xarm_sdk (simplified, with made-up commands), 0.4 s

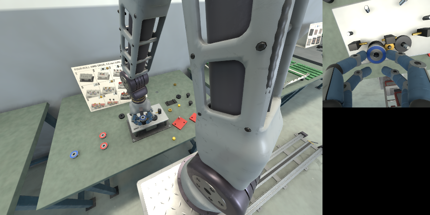R 610 109 129, 1 0 -100, -15 -99 0, 34, tips 18 -25 147, 18 26 147, -18 18 145, -18 -18 145. Base. Head -24 48. Camera 268 158 593, 61 -27 -74, -41 -91 0
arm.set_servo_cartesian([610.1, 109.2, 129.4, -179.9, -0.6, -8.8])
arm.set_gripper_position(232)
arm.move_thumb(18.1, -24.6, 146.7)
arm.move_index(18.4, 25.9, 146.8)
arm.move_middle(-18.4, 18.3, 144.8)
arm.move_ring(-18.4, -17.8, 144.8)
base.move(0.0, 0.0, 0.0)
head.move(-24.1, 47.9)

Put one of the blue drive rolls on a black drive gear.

arm.set_servo_cartesian([610.4, 106.7, 112.2, -179.9, -0.6, -0.2])
arm.set_gripper_position(136)
arm.move_thumb(18.1, -21.6, 145.8)
arm.move_index(18.4, 21.5, 145.9)
arm.move_middle(-18.4, 23.1, 145.7)
arm.move_ring(-18.4, -21.6, 146.0)
base.move(0.0, -0.1, 0.0)
head.move(-24.2, 47.9)
